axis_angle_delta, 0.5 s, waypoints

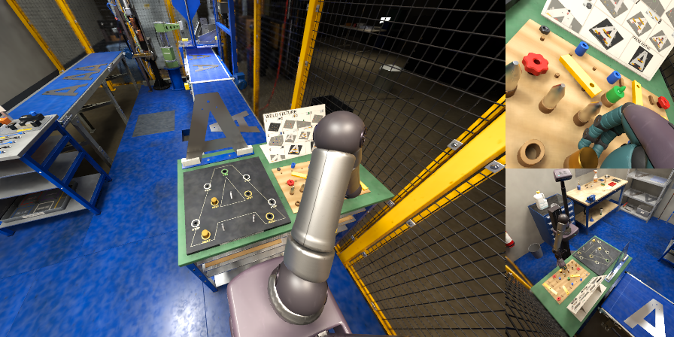R 391 -345 47, 0 0 -100, 96 -28 0, 19, tips 16 30 124, 24 64 125, 5 63 125, -10 41 57, -21 41 53. Base. Camera 19 129 758, 66 -20 -72, -29 -96 0

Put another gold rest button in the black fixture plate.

position: 0.4 0.9 7.5; gripper: 0.4; thumb: 0.3 2.7 -1.2; index: -0.3 -1.6 -0.5; middle: 0.0 -1.4 -0.6; ring: -0.1 0.1 -0.1; little: 0.0 0.0 -0.1
base: 0.0 0.0 0.0
